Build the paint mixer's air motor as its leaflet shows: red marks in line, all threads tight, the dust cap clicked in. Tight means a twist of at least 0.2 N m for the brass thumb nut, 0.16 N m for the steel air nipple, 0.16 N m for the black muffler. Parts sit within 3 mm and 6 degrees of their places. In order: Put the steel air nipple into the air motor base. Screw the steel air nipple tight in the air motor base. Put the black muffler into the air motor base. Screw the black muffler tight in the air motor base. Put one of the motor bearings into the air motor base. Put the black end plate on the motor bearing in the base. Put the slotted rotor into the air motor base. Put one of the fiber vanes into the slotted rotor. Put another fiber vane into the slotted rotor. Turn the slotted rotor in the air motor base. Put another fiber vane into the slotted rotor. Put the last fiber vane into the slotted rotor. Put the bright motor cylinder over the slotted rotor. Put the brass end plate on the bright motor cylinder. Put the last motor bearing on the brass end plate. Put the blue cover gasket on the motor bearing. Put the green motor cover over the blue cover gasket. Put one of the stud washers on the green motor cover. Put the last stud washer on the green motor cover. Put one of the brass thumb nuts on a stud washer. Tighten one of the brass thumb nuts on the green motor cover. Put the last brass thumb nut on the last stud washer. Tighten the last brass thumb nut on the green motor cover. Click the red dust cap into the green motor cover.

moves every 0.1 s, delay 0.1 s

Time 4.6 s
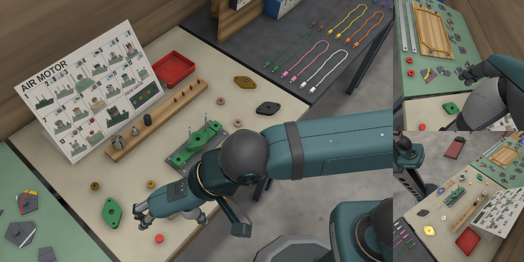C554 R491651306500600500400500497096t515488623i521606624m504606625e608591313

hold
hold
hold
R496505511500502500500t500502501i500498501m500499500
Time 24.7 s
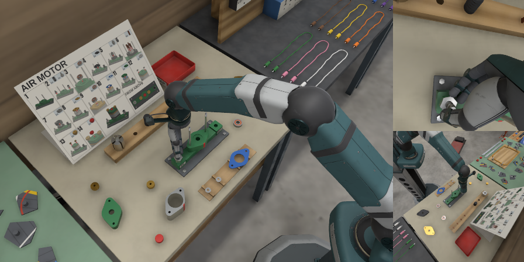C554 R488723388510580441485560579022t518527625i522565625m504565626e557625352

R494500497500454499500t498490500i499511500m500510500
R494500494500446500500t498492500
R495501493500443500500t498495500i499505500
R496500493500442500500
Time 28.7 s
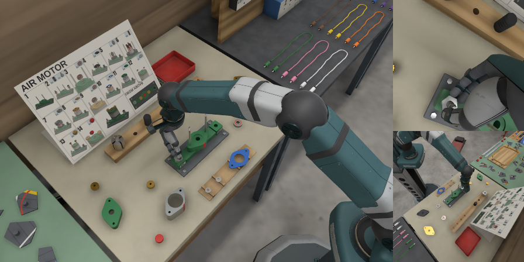C554 R487723387526580446464560572020t517530624i521565625m504566626e554628352

R504500502499526499500
Rt499525491m501491497
Rt499523492m501492497
Rt500526490i499486495m501491496
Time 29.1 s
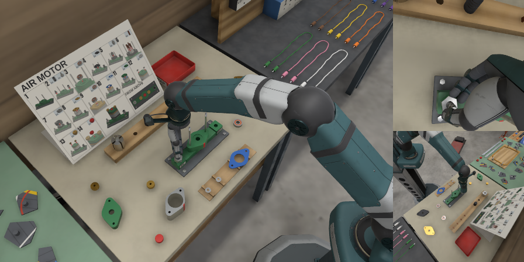C554 R487723388508580441488560579020t516529624i521564625m504566626e557625352

Rt499520493i499489496m501493497
R501500500t500507498i500496499m500498499
R501499500500498499500t500499500i500501500m500501500
R499499499500484499500t500497500i500503500m500503500
R497499498500468500500t500495500i500505500m500506500
R495500497500454500500t499489500i500511500m500509500
R494500496500446499500t499491500i499512500
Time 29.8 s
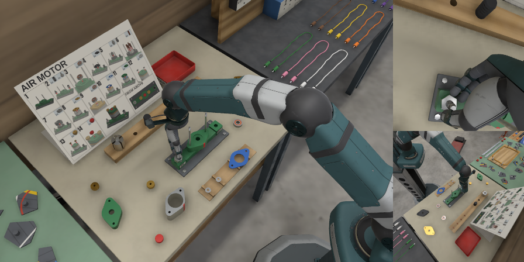C554 R488723388521580444471560575027t516526624i521567625m504569626e555627352

R495500495500442499500t499494500i500506500
R496500494500442500500
R498500493500442500500i500498500
R499500492500442500500
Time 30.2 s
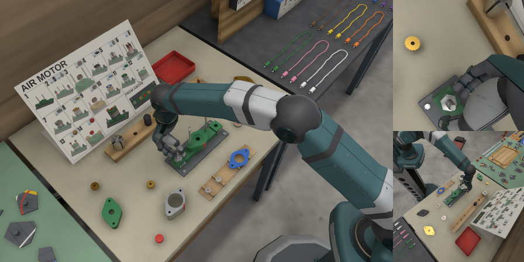C554 R487723387555580476427560532043t515518624i521577625m504576626e551631351

R502500491500442500500t500501500i500497500
R504500492500442500500i500496500
R504499493500441500500
R505501494500441499500
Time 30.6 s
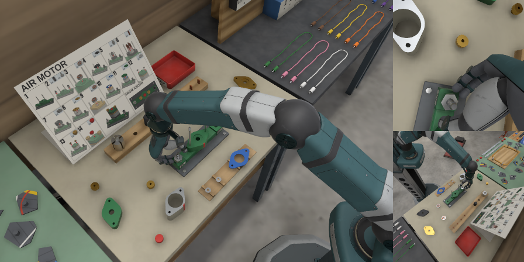C554 R487723386555580524427560468042t515518624i521575625m504576626e550629347

R506500495500442499500i500501500
R507499496500442500500i500501500
R507499498500442500500
R508499500500442500500
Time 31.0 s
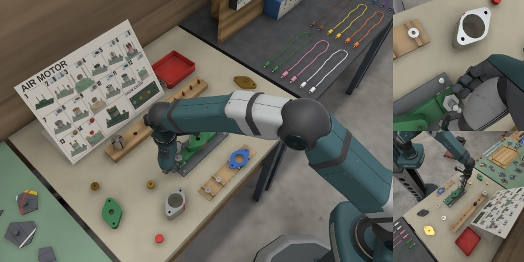C554 R488723385519580557474560425042t515519624i521575625m504576626e553624343

R508500501500442499500
R507501503500443499500t500506500i500494500m500493500
R505501504500449500500t500512500i500488500m500487500
R504500504500458500500t500512500i500488500m500487500
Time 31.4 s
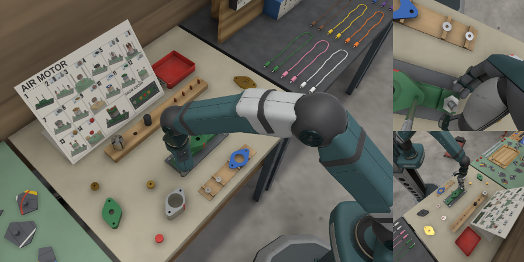C554 R489723385471580553538560430040t515519624i521575625m504575626e558618341

R502500502500474500500t500502500i500497500m500499499
R500500502500492500500t500501499i500500499m501500498
R498500500500515500500t500502498i500500499m501500498
R496500498500532500500t500507499i500494499m501494499
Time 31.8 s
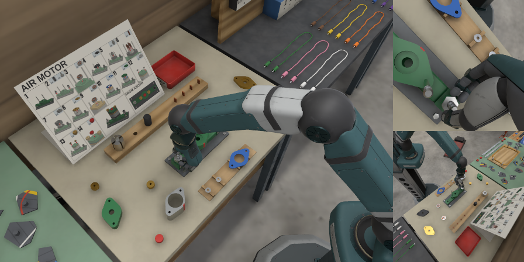C554 R490723385453580538562560450026t516527624i521567626m504568625e560616342

R494500496500546500500
R492501497500554500500
R491502499500558500500t500505499
R491502502500559501500
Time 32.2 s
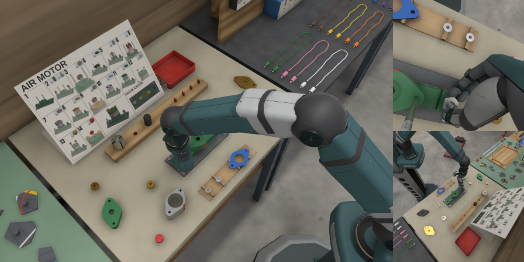C554 R489723385482580557525560424022t516529624i521565625m504569626e556619341

R491502504501559501500t500506498i499496499m500493498
R491502506500559501500t500505499i499497499
R492502507500559500500
R494502509500560500500t499507498i500495498
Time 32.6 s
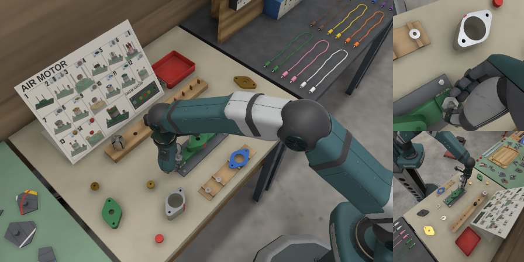C554 R488723384530580552461560430022t516529624i521565625m504568626e552626343

R496502509500560501500
R498501510500559501500t499509497i500493498
R500501510500559500500t499510497m500493498
R502501510500559500500
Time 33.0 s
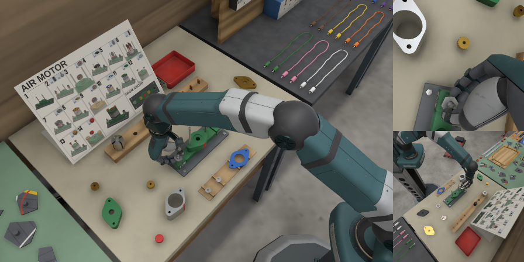C554 R487723385559580513422560482022t517529624i522565625m504568626e550631348

R504501509500559500500t498512497i499492498
R505501508500559500500t498513496i499491498m500493498
R506501507500559500500
R508501506500557500500t499515495i499490497m501492497
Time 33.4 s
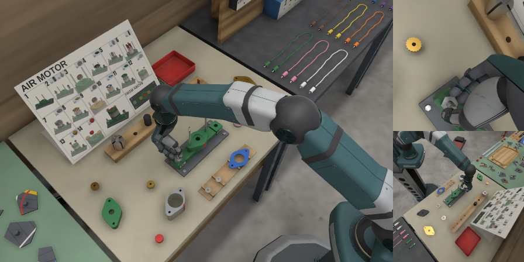C554 R486723387549580466434560546021t517530624i522565625m504567626e552631351

R508501504499552499500
R507501502499543499500t499517494i499489496
R505501501499526499500t499518494
Rt499520493m500491497
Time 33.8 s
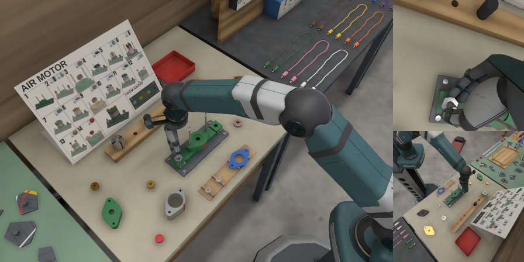C554 R487723388514580442481560578021t517529624i522564625m504567626e556626352

hold
Rt500522493i499488496
Rt500517495i499491497m501493498
R502500500t500506498i500497499m500498499
R501499500500498499500t500499500i500501500m500501500
